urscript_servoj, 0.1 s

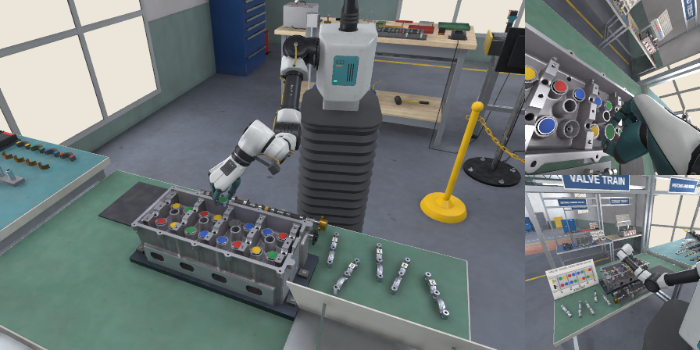R joints 44 1 74 -34 -93 24, 586 -343 194, -19 -23 -95, 77 -64 0, 12, tips 16 28 124, 15 65 125, 7 45 62, -10 42 56, -22 42 51. Torso joints 365. Base. Camera 1386 -73 853, -81 -15 -57, -17 99 -3
servoj([0.7709, 0.0175, 1.2923, -0.5915, -1.6280, 0.4203])
rq_move(224)
set_thumb([0.016, 0.028, 0.124])
set_index([0.015, 0.065, 0.125])
set_middle([0.007, 0.045, 0.062])
set_ring([-0.010, 0.042, 0.056])
set_little([-0.022, 0.042, 0.051])
set_torso([0.365])
set_base([0.000, 0.000, 0.0000])

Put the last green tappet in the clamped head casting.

servoj([0.7795, -0.0452, 1.1976, -0.6472, -1.5679, 0.4873])
rq_move(255)
set_thumb([0.016, 0.046, 0.119])
set_index([0.018, 0.047, 0.119])
set_ring([-0.011, 0.042, 0.056])
set_little([-0.021, 0.041, 0.051])
